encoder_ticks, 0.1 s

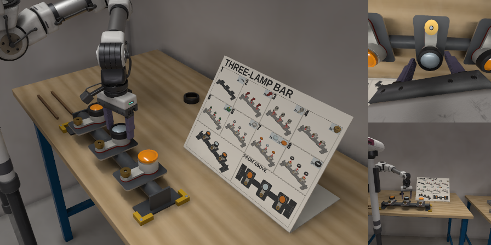R joints -4 105 95 131 82 76 40, 414 -320 100, 0 0 -100, -25 97 0, 72. Torso joints 683. Base. Camera 15 -1166 711, 50 68 -54, 80 -60 -1
2007,3239,3131,3534,2979,2918,2504,72,683,0,0,2048

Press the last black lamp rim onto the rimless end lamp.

2008,3238,3131,3532,2977,2918,2505,72,683,0,0,2048
